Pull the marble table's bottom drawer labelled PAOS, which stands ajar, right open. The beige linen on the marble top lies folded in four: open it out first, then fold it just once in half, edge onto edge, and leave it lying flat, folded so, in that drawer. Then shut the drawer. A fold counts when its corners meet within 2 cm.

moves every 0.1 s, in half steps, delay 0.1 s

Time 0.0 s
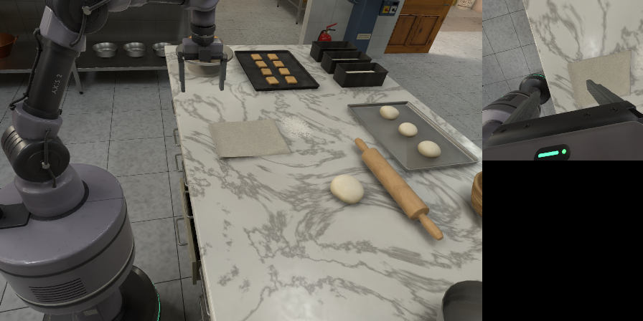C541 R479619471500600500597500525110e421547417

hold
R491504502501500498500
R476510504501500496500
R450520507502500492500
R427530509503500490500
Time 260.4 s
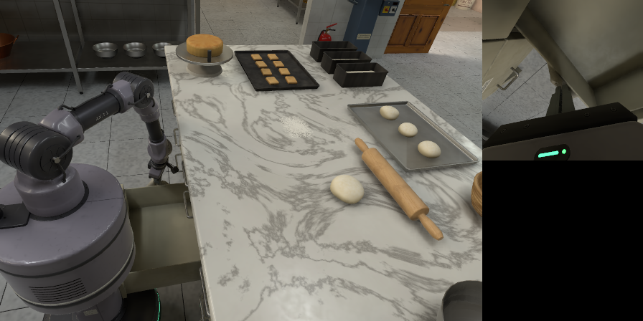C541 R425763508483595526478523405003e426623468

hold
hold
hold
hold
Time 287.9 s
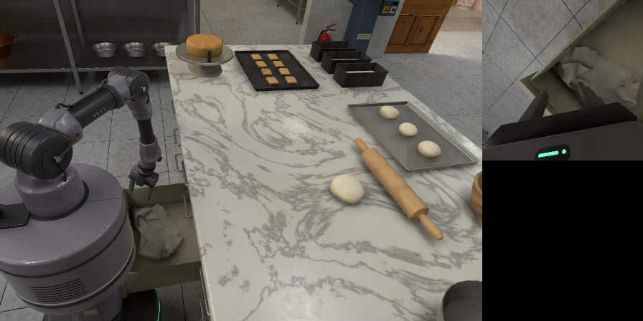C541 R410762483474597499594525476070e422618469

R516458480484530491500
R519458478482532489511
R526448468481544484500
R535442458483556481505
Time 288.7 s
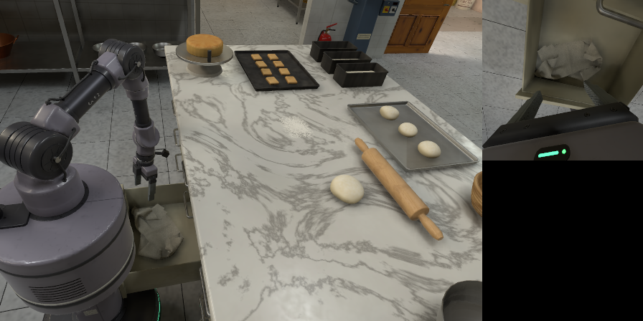C541 R421742471490599490565499424098e422596465

R520474472494530486500
R520476474494528486504
R521478477494528486500
R521478477495528486503
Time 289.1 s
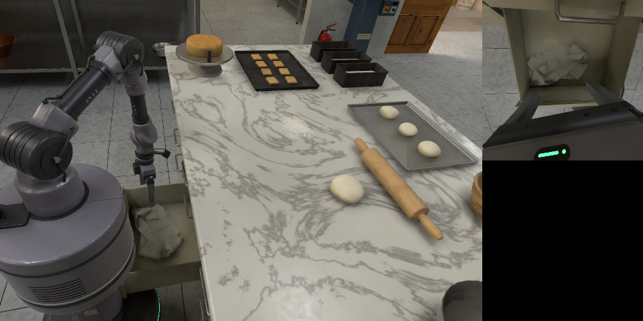C541 R425737465496599488548491413107e422590462

R519480478495526486500
R515482483495520488500
R508490492498510493500
R503498497499504498500
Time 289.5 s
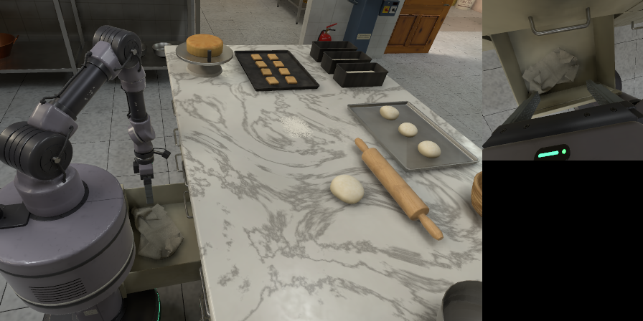C541 R429732460503599485528485405110e422586460

hold
hold
R502510499499490502496
R509524496499478504486
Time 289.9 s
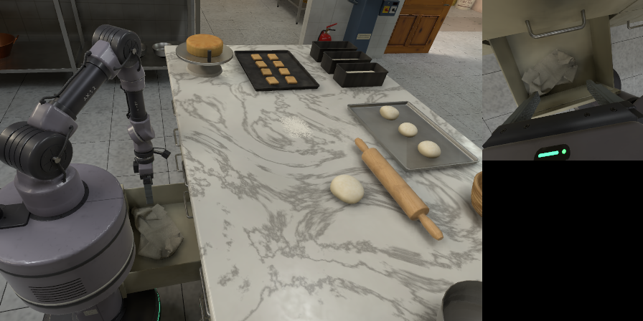C541 R430732460505599484525484405110e422585460

R519546493498462506500
R525566490498446508473
R532580490498434508500
R536588489497426510485
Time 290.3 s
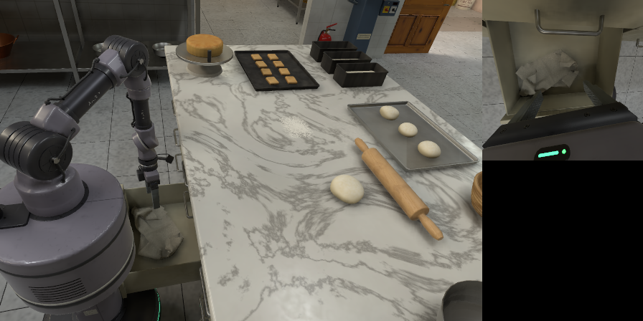C541 R433741458504599484551484415085e427595462

R538592492497422510500
R538592492497424510487
R535594493497428510500
R535596495498430508489
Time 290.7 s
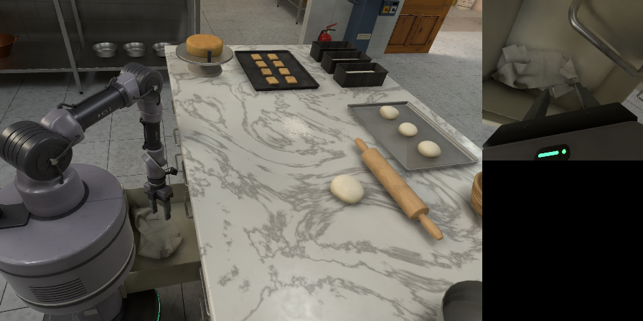C541 R440759455505599484586488451060e435615462

R530596498500438508500
R523592498500448508490
R521588498500454506500
R519584499502460507500
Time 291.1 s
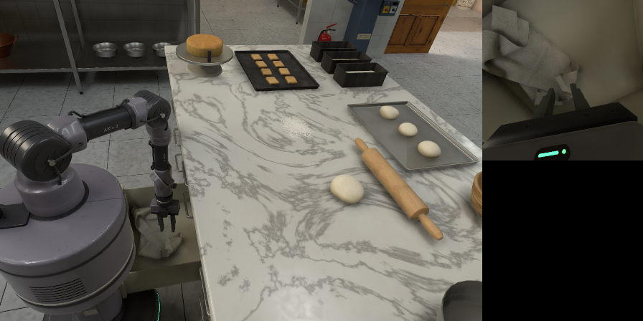C541 R446782452504599484600496502036e440636459

R513566504503474505500
R509548507
R505534505
R503524505501498498490
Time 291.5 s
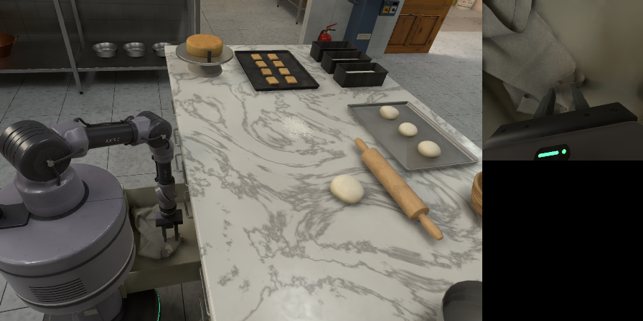C541 R448797451503599486598500522036e440650454

hold
R503504503
hold
R500502500500502500490
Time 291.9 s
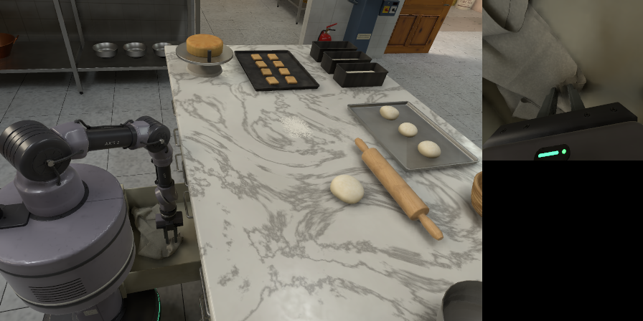C541 R449800452504599486597499523026e439654453

R500502500500502500490
hold
hold
R500500500500500500492
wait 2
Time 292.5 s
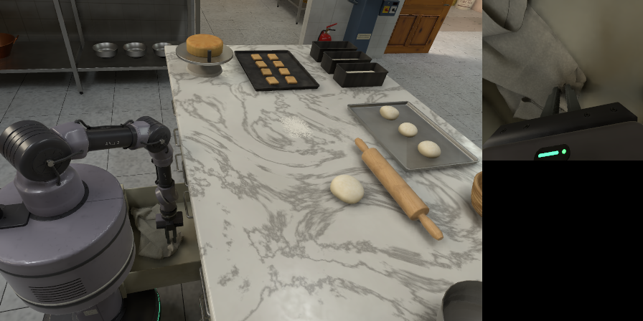C541 R449800452504599486598499522016e440653453

hold
hold
hold
hold
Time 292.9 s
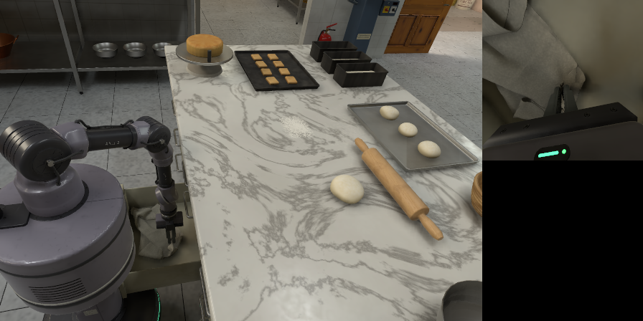C541 R449800452504599486598499522009e440653453

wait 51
R502500501
R507488498501506496500
R511476497501514490500
R513474497501520488500
R514478495501522490500
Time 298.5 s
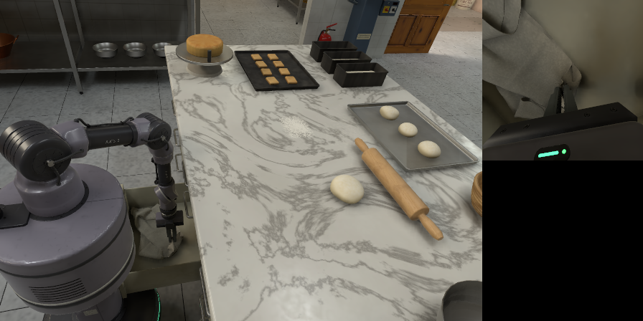C541 R450796451508599486599495515009e440651454

R514480494501522490500
R515480492503526488500
R522480487504540485500
R529480485505550481500
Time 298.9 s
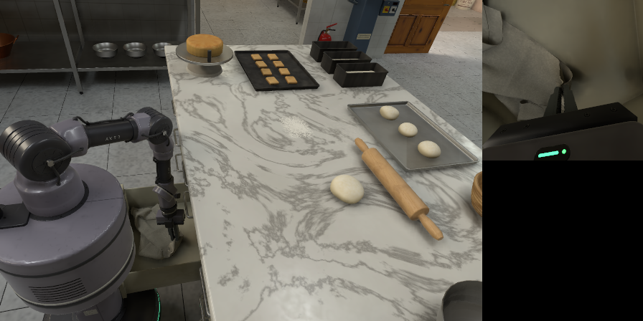C541 R454792450513598486599486495009e441646455

R524484488505544483500
R515492492503528488500
R507496496502514494500
hold
